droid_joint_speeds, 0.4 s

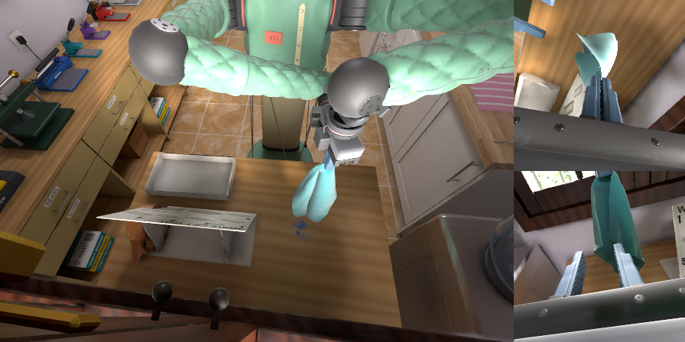R joints 108 3 -114 130 26 -114 -53, 596 152 328, 99 0 -17, 0 -100 0, 38. L joints 115 41 -102 110 109 -88 -8, 709 126 408, 0 0 -100, 97 26 0, 2. Torso joints 724. Base. Camera 1025 19 868, -52 -10 -85, -11 99 -5

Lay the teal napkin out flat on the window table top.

[0.00, 0.00, 0.00, 0.01, 0.00, -0.01, 0.00, 0.65, 0.00, 0.00, 0.00, 0.00, 0.00, 0.00, 0.00, 1.00, 0.000, 0.000, 0.000, 0.000]
